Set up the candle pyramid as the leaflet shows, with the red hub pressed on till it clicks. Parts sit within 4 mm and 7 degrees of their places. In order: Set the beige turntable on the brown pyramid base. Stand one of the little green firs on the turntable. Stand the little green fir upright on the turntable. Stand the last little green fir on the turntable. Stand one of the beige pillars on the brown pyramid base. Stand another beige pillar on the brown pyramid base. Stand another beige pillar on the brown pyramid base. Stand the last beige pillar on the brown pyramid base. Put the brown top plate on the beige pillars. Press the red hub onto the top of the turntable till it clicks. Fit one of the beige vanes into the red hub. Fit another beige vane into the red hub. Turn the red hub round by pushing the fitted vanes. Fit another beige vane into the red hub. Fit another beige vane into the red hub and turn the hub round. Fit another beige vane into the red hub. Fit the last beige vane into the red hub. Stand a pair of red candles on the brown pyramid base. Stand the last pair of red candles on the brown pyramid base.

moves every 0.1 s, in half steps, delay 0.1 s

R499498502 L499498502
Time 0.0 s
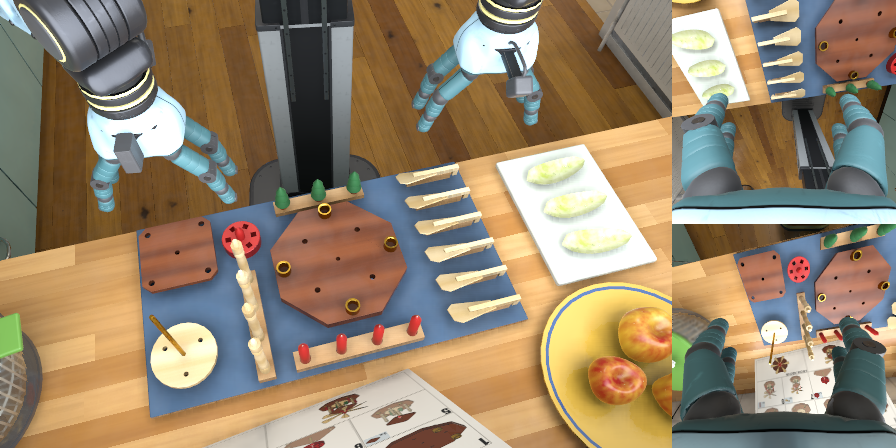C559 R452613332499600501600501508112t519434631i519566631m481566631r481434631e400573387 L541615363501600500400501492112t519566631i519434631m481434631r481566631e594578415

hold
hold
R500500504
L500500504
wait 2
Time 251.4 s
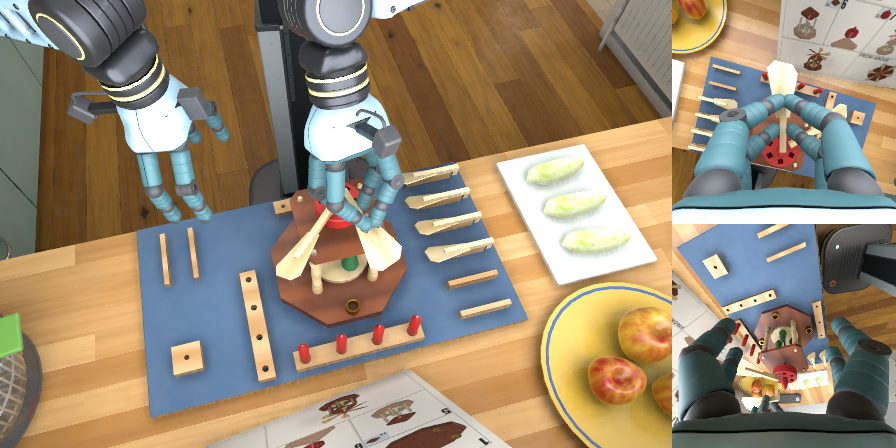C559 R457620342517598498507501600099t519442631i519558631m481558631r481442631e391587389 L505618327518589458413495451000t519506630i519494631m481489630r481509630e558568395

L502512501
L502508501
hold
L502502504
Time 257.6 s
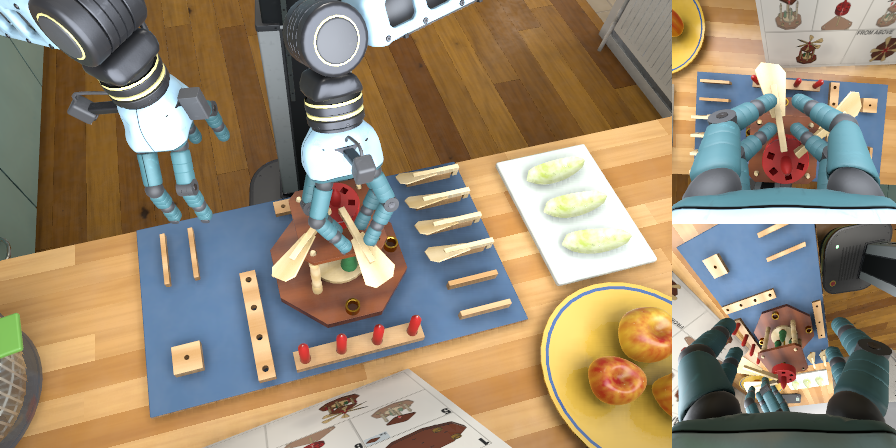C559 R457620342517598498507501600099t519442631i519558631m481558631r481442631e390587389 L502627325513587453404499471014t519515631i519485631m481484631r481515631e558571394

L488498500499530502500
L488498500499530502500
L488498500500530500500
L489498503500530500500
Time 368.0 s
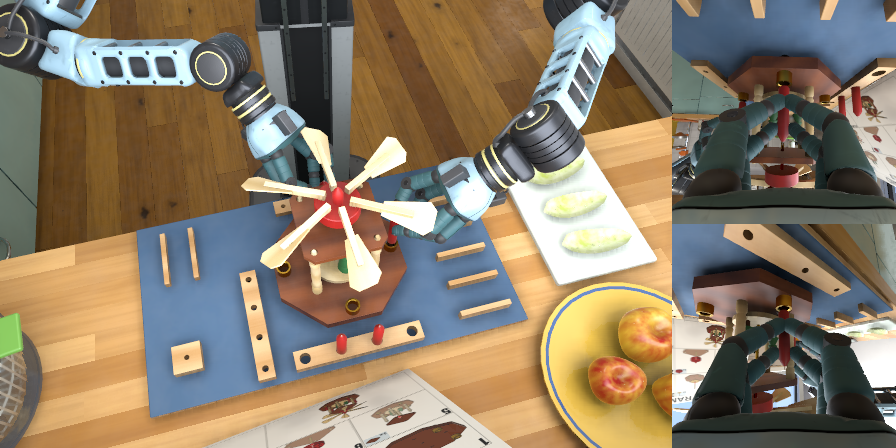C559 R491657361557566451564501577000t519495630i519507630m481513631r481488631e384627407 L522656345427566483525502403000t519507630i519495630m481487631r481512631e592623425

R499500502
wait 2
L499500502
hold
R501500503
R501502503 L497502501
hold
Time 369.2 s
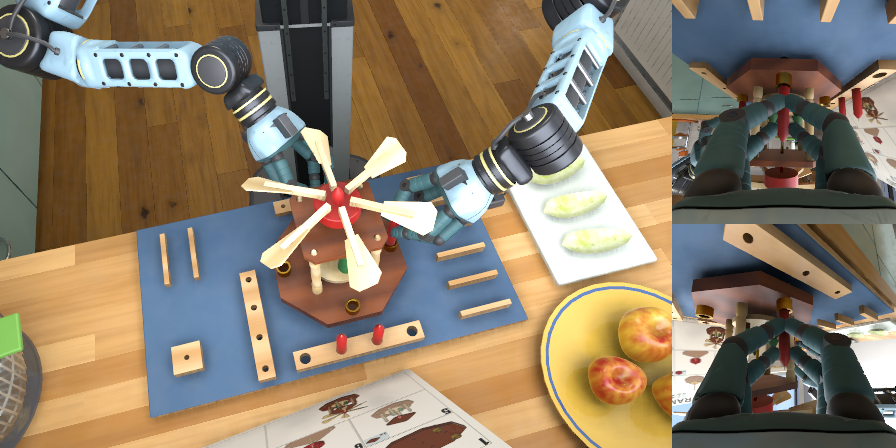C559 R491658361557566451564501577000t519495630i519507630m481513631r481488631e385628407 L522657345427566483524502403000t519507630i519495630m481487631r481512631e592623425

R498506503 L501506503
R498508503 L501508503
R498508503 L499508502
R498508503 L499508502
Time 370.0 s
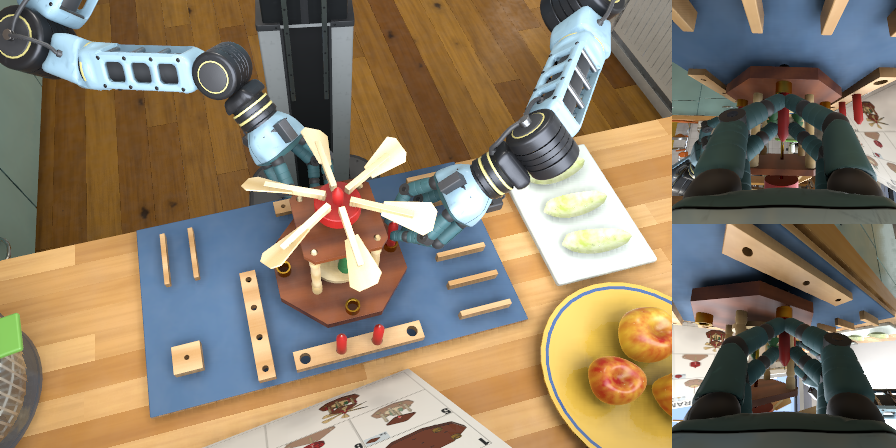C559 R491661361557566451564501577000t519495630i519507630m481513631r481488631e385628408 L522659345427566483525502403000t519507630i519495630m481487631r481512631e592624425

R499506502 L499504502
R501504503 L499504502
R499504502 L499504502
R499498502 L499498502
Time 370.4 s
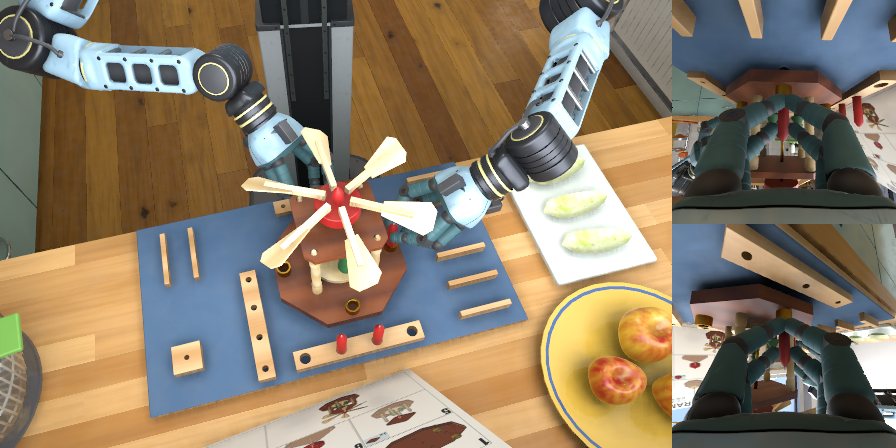C559 R491662361557566451564501577000t519495630i519507630m481513631r481488631e385629408 L522660345427566483525502403000t519507630i519495630m481487631r481512631e591624425

hold
hold
hold
hold
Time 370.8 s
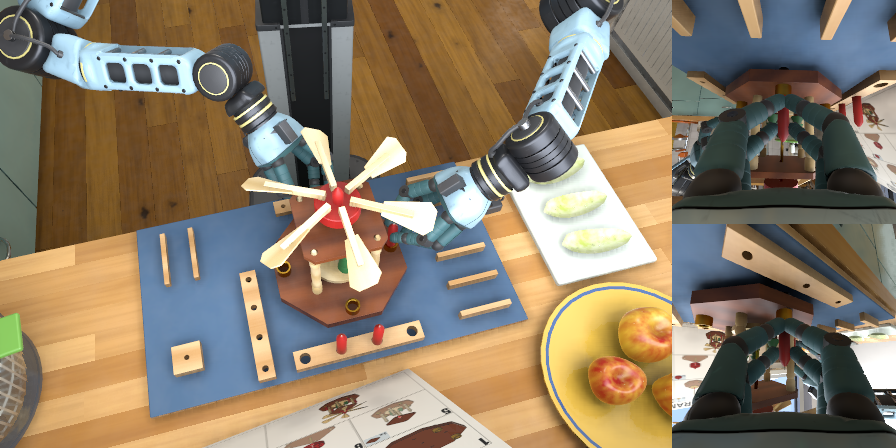C559 R491662361557566451564501577000t519495630i519507630m481513631r481488631e385629408 L522660344427566483525502403000t519507630i519495630m481487631r481512631e591624425

hold
Rt500503498i500493497m500490496r500509496 Lt500497498i500506497m500510496r500490495
Rt500495500i500502499m500498498r500501499 Lt500505500i500496499m500502498r500498498
Rt500485501i500513501m500507500r500492500 Lt500513501i500486501m500494500r500508499
Rt500483501i500516501m500510500r500489500 Lt500515501i500482501m500491500r500511500
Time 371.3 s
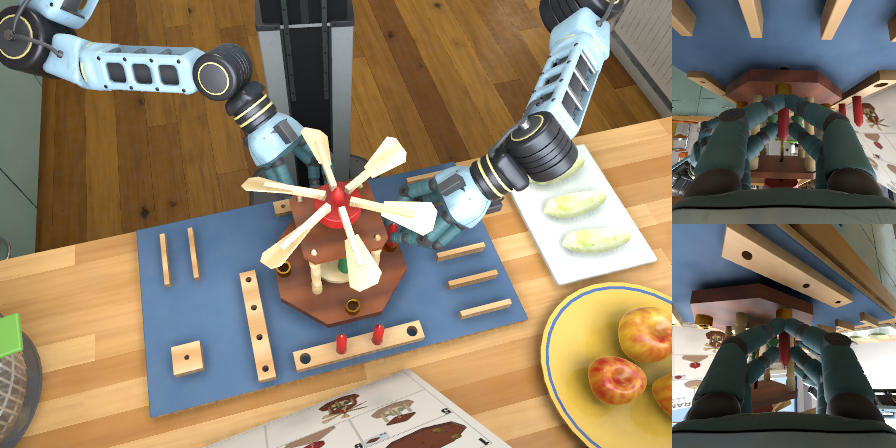C559 R491662361557566451564501577000t519494630i519507630m481513631r481488631e385629408 L522660344427566483525502403000t519508630i519494630m481486631r481512631e591624425

Rm500510500r500489500 Lt500512501m500490500r500512500
Rm500506500r500493500 Lm500493500r500507500
Rr500498500 Lm500497500
Li500499500
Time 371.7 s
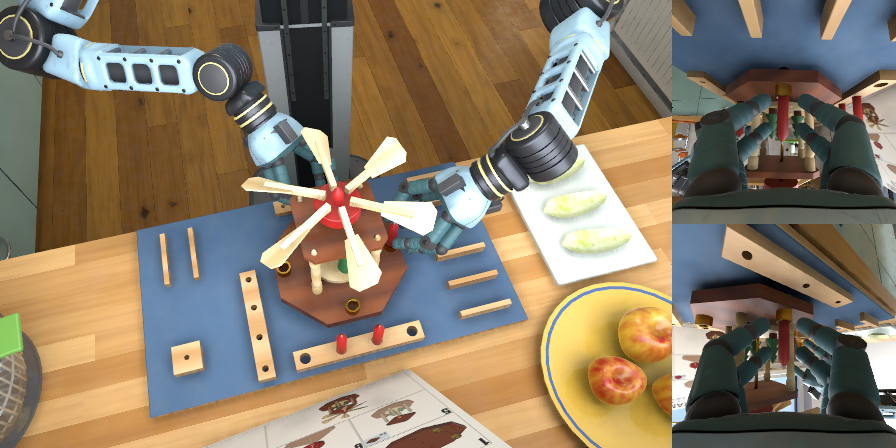C559 R491662361557566451564501577028t519478631i519522631m481523631r481477631e385629408 L522660344427566483525502403028t519522631i519478631m481477631r481523631e591624425

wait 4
R498500503
R497500505 L501498503
R493498507 L504498505
R488498511 L508498505
R480498516 L513498506
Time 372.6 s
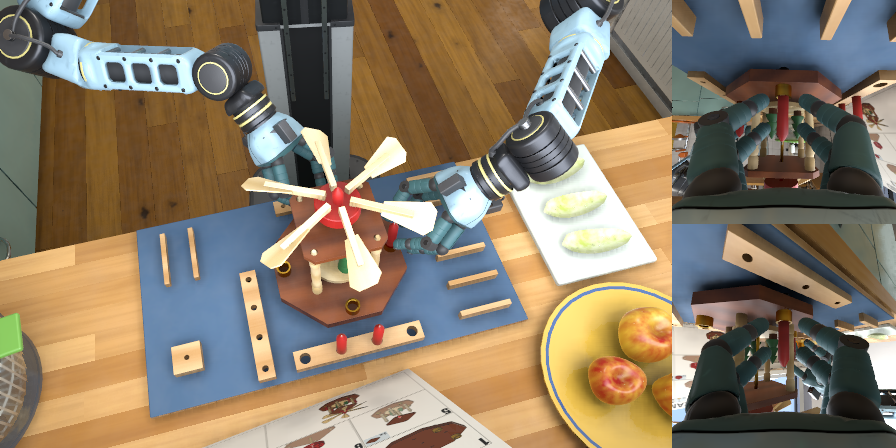C559 R490662362557566451564501577030t519477631i519523631m481523631r481477631e384629409 L522660345427566483525502403030t519523631i519477631m481476631r481524631e592624425

R476498520 L518498509
R470498521500498500500 L522498509
R466496516500496500500 L524498510
R460496511500492500500 L525498506
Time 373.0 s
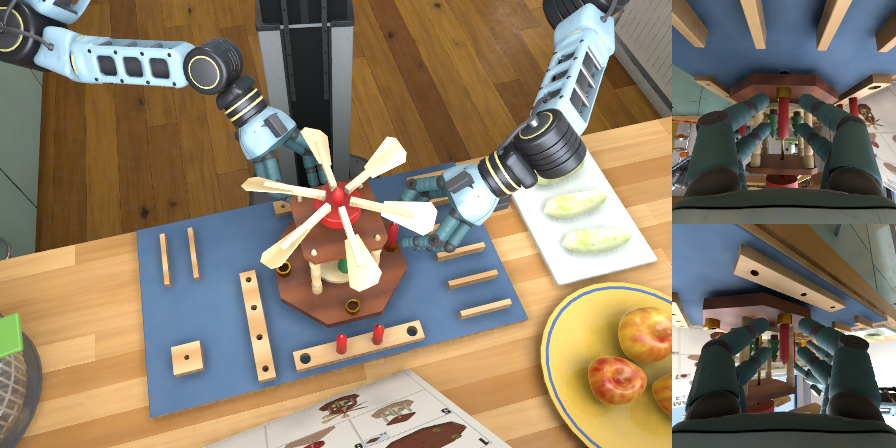C559 R486661364557566451564501577030t519477631i519523631m481523631r481477631e380627412 L525660346427566483525502403030t519523631i519477631m481476631r481524631e593623427

R455494500500488500500 L524496503
R450494492500484500500 L519496500
R447492486501480498500 L514494497
R445490479501478498500 L510492492
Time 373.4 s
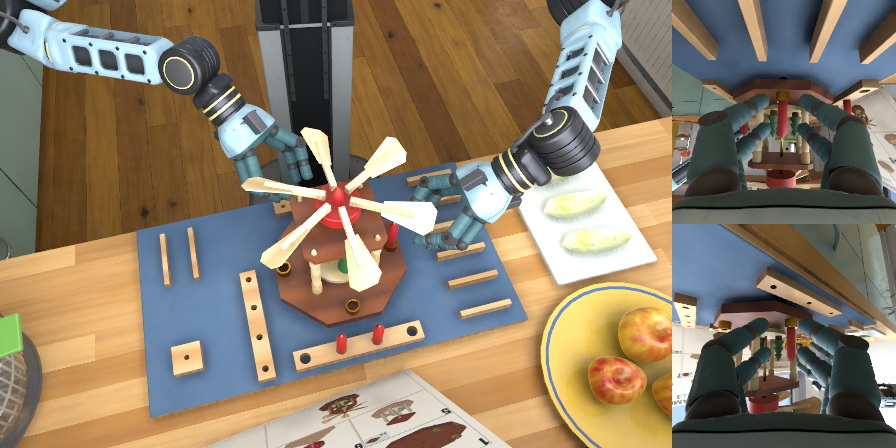C559 R479661365560566455559501581030t519477631i519523631m481523631r481477631e373621415 L530660346427566483525502403030t519523631i519477631m481476631r481524631e594622429

R446490473501476498500 L507492488500502500500
R450490464500476500500 L507492485
R458490455500476500500 L507490485497502501500
R464492449500476500500 L508490484
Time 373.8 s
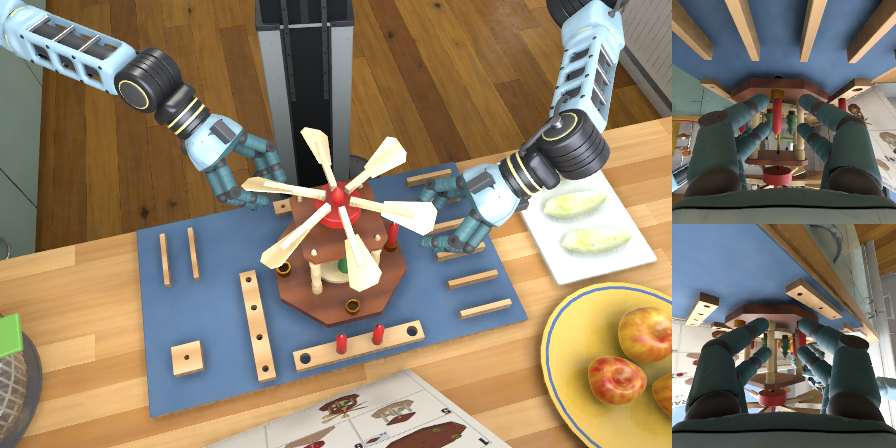C559 R470659361566566464547500588030t519477631i519523631m481523631r481477631e367612418 L531658344427566484524503403030t519523631i519477631m481476631r481524631e594622427

R470492446500474500500e509488478 L508490484
R474494444500474500500 L505490484498502499500
R478494441500474500500 L505490484
R482496442500474500500 L505492484
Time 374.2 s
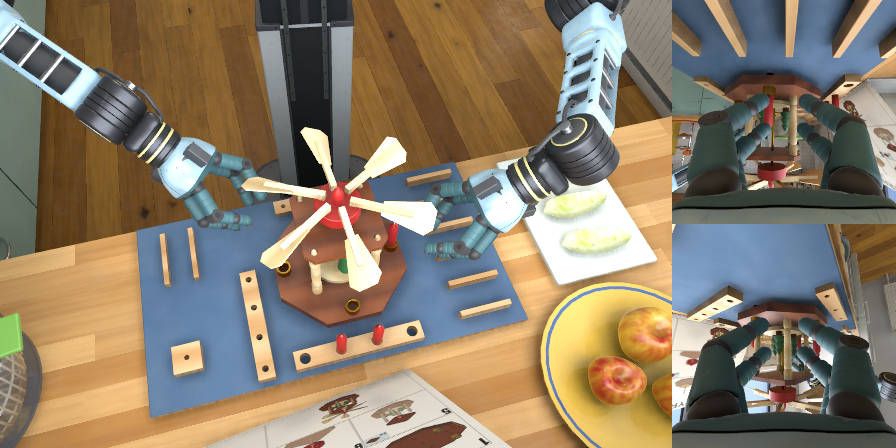C559 R464658351570566475533500594030t519477631i519523631m481523631r481477631e368609415 L533657341426566484523501403030t519523631i519477631m481476631r481524631e592622425

R491494443498474499500 L508492484
R498496447498476499500 L506492487499502502500
R506498449498478499500 L506494490
R509500451500478500500 L504494493
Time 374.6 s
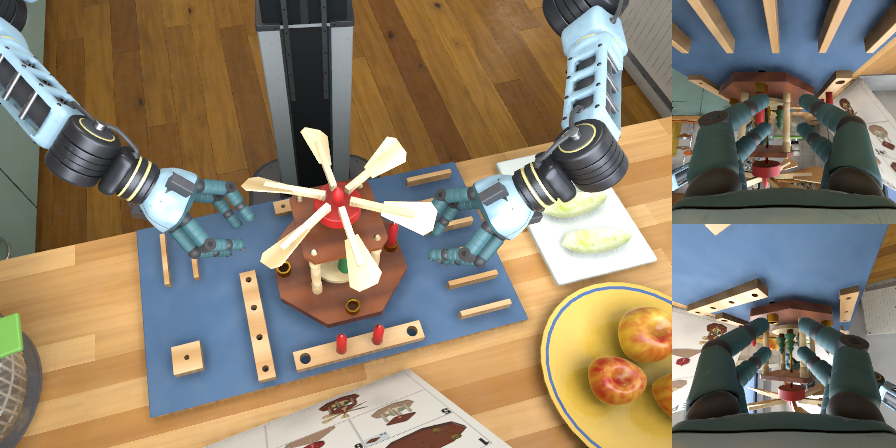C559 R462657341574566487518500598030t519477631i519523631m481523631r481477631e373612408 L534656338426566484522501402030t519523631i519477631m481476631r481524631e591621422

R513498454499478502500 L503494495498500499500
R513496456499482502500
R512498463499484502500
R508498472500488500500
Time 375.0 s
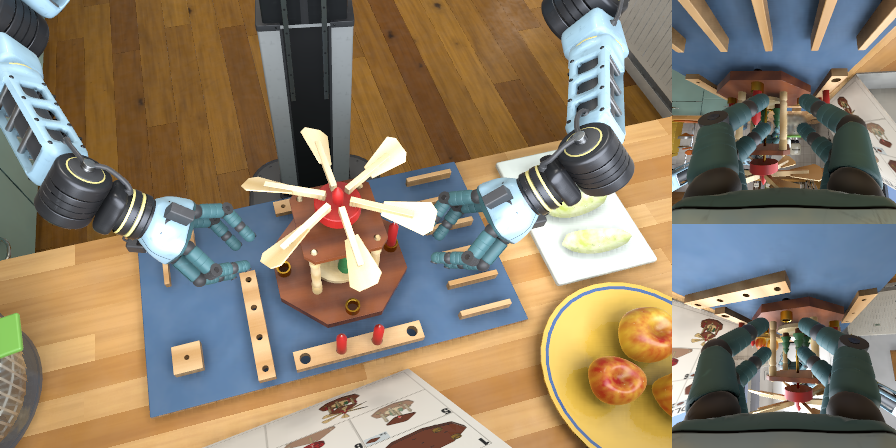C559 R464657332575566497504500600030t519477631i519523631m481523631r481477631e383614400 L534655336426566484521500402030t519523631i519477631m481476631r481524631e590621421

R506498480500492500500
R504498490
hold
hold
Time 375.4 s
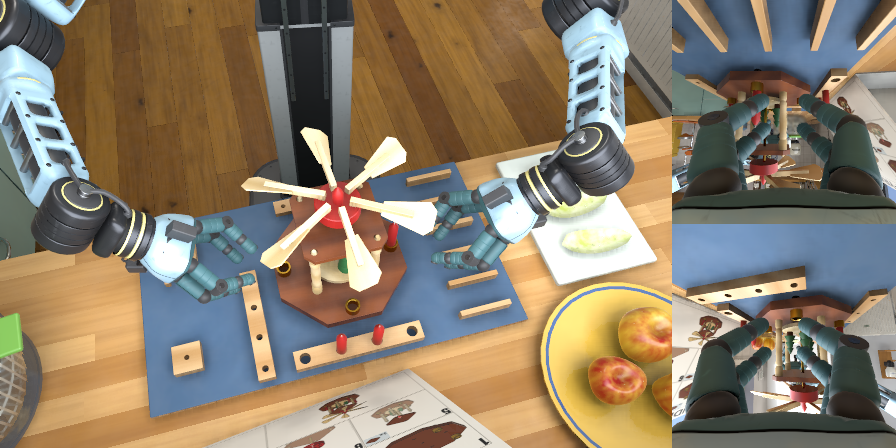C559 R465657328575566502498500600030t519477631i519523631m481523631r481477631e389614395 L534655336426566484521500402030t519523631i519477631m481476631r481524631e590621421

hold
B503500500
B512500500
B525500500
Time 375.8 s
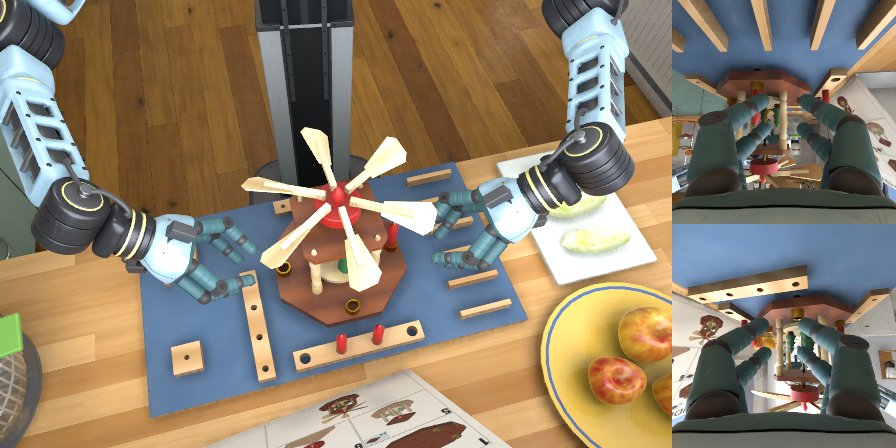C559 R465657328575566501498500600030t519477631i519523631m481523631r481477631e389614395 L534655336426566484521500402030t519523631i519477631m481476631r481524631e590621420

R501504494500498500500 B535500500
B540500501
R500502496 B540500501
B534500500
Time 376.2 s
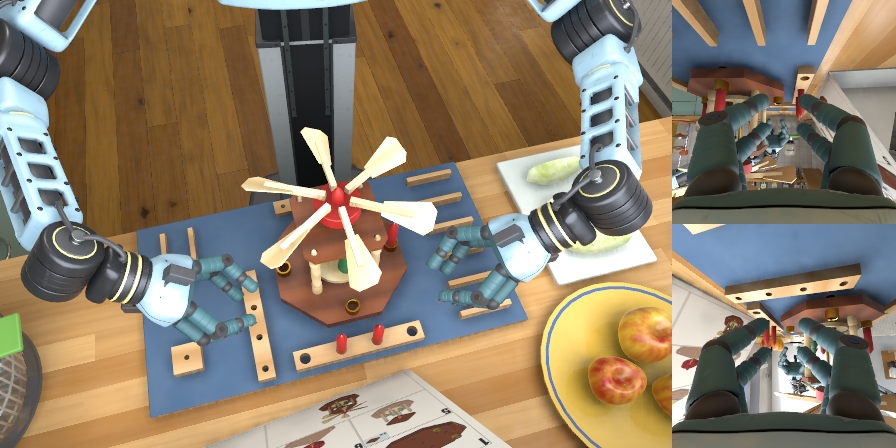C559 R467658311575566502497500600030t519477631i519523631m481523631r481477631e391614381 L536655320426566484522501402030t519523631i519477631m481476631r481524631e591621407

B523500500
B510500500
hold
hold
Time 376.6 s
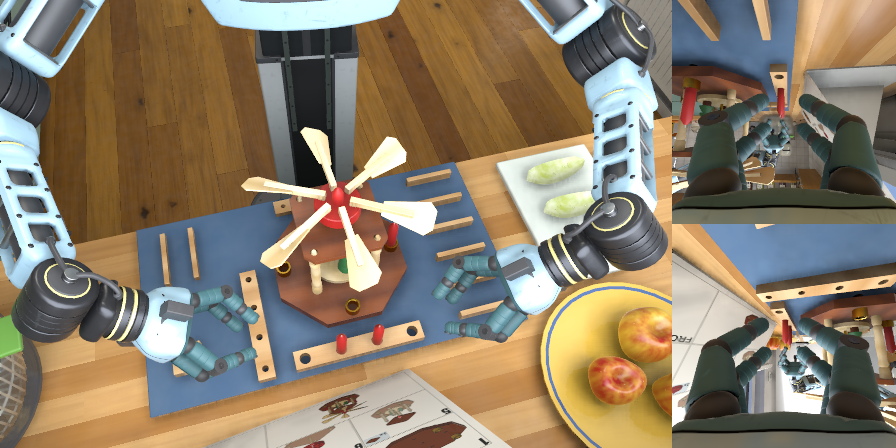C559 R467658303575566502497500600030t519477631i519523631m481523631r481477631e390614371 L536655312426566484521501402030t519523631i519477631m481476631r481524631e593621398

hold
hold
hold
L500500500
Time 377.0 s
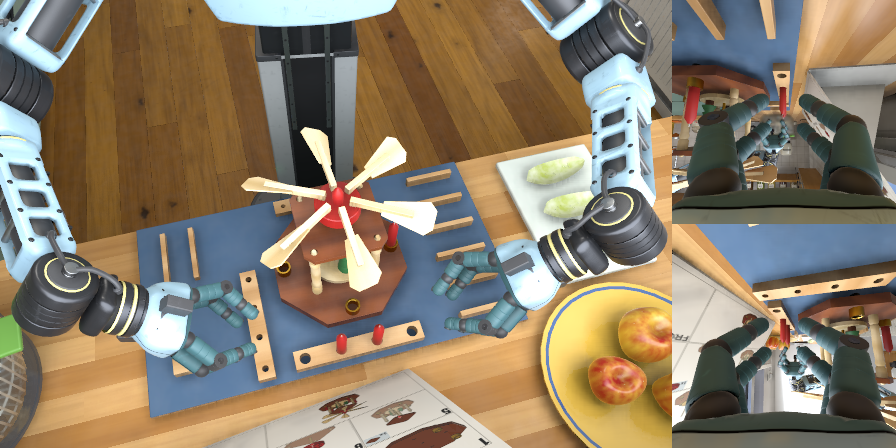C559 R467657304575566502497500600030t519477631i519523631m481523631r481477631e391614371 L536655313426566484521500402030t519523631i519477631m481476631r481524631e592621397

hold
hold
hold
hold
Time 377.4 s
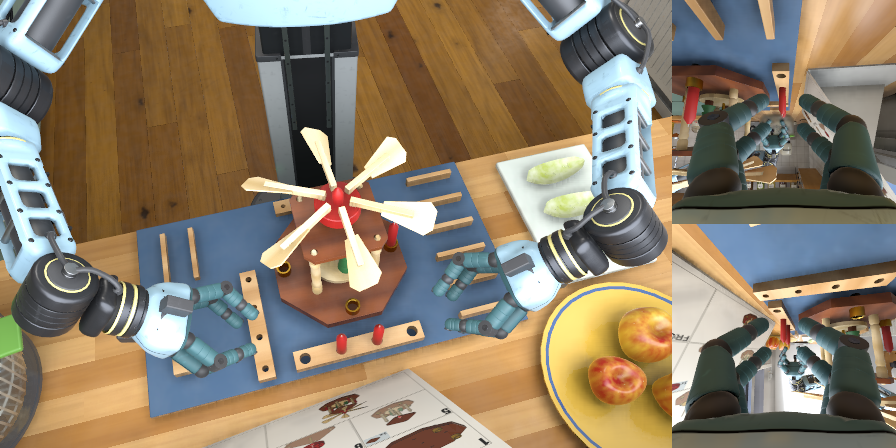C559 R467657304575566502497500600030t519477631i519523631m481523631r481477631e391614371 L537655313426566484521500402030t519523631i519477631m481476631r481524631e592621397

hold
R503500502 L496500502
R508498503500498500500 L493500503
R514500504 L487502501500502500500
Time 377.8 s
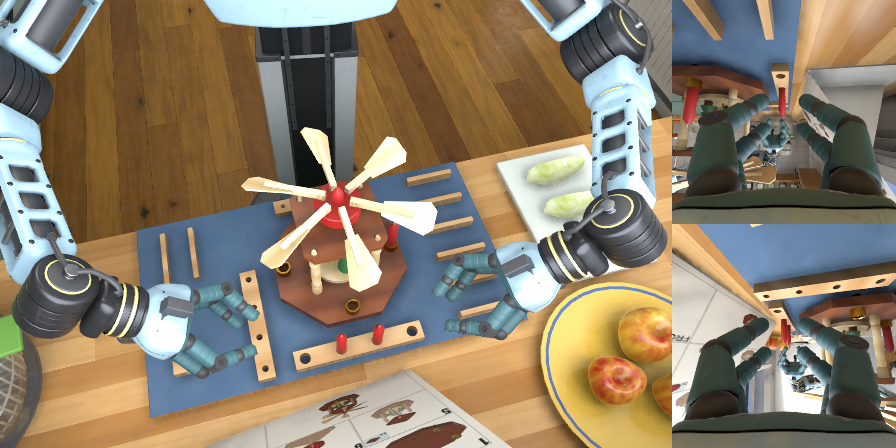C559 R467657304575566502497500600030t519477631i519523631m481523631r481477631e391614371 L536655312426566484521500402030t519523631i519477631m481476631r481524631e592621397

R522502502500496500500 L482504498500504500500
R531504503500494500500 L474506496500506500500
R538504503500492500500i500501500r500499500 L471506494500506500500
R544504502500492500500 L468508494500506500500
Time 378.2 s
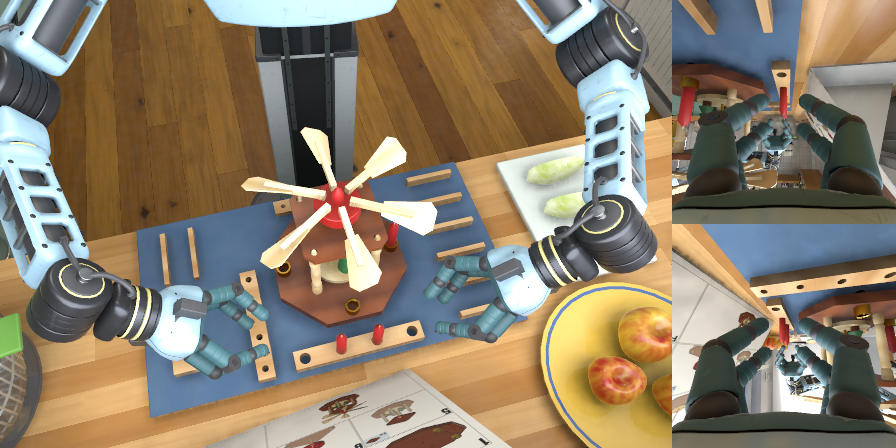C559 R472658304575566505494500600030t519477631i519523631m481523631r481477631e394614370 L533656312426566486519501402030t519523631i519477631m481476631r481524631e590621396

R545504500498492499500 L465508495500506500500t500501500i500499500
R547504501498492499500 L464508494500506500500
R547504501497492501500t500499500 L464508494498506499500
R546504503499492502500 L464508494498506499500
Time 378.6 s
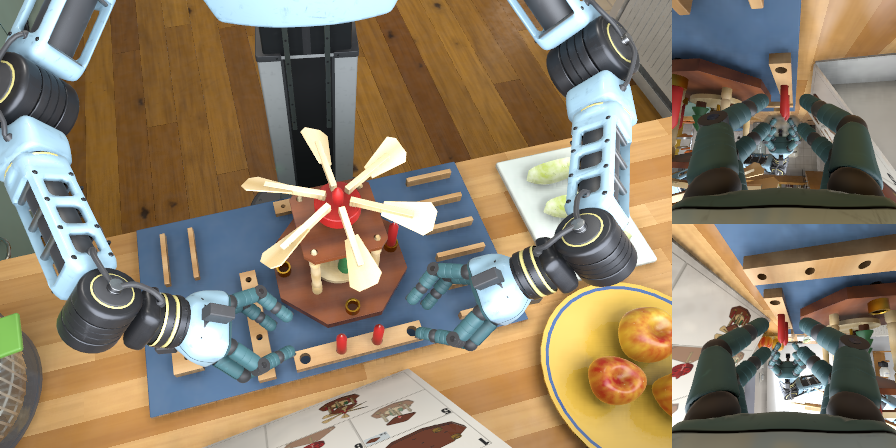C559 R480659304575566508489500599031t519477631i519524631m481523631r481476631e400615367 L527658310425566489515501401031t519524631i519476631m481476631r481524631e587622392

R546504503500492500500 L465508495
R543506503500492500500 L467510496500504500500
R541506502500492500500 L471512498500504500500
R537508502 L475512498
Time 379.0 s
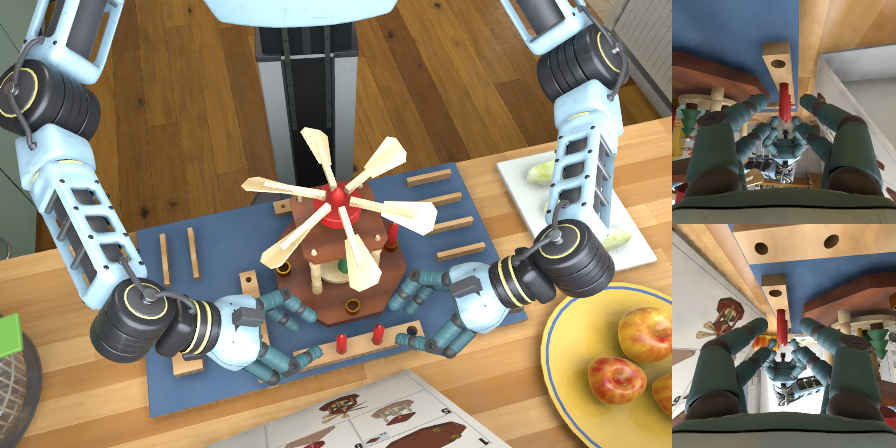C559 R488660304574566512484500599031t519476631i519524631m481523631r481476631e408615364 L521660309425566491512501401032t519524631i519476631m481476631r481524631e583623389

R531510503500496500500 L481512500
R524512503 L486514500
R518514504498498499500 L487516501
R514514504 L490514501
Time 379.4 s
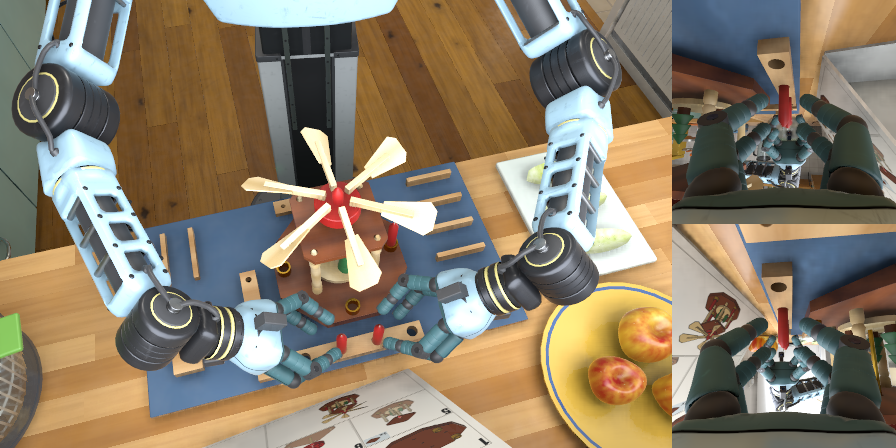C559 R493662304574566514481500598032t519476631i519524631m481523631r481476631e415615362 L518662308425566492511501401032t519524631i519476631m481476631r481524631e580624388

R510516504 L490512501
R507512504 L492508502
R507510504
R505506503 L498502503
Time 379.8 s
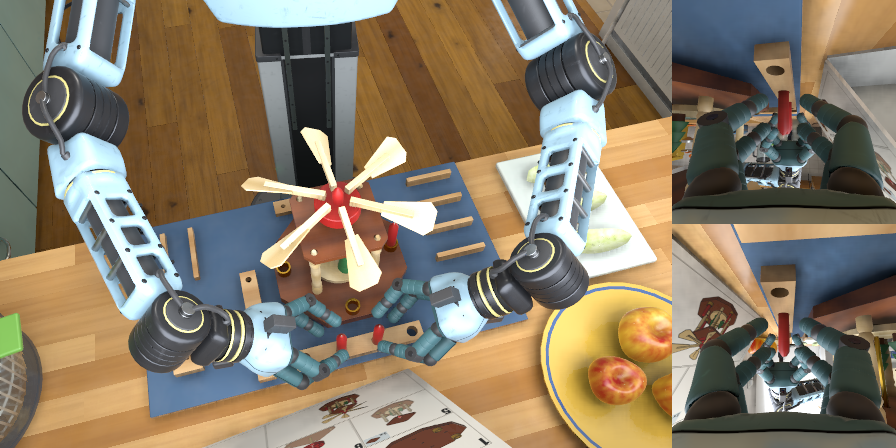C559 R495665304574566515481500598032t519476631i519524631m481523631r481476631e417616362 L516665308425566492511501401032t519524631i519476631m481476631r481524631e579625387

hold
hold
hold
hold
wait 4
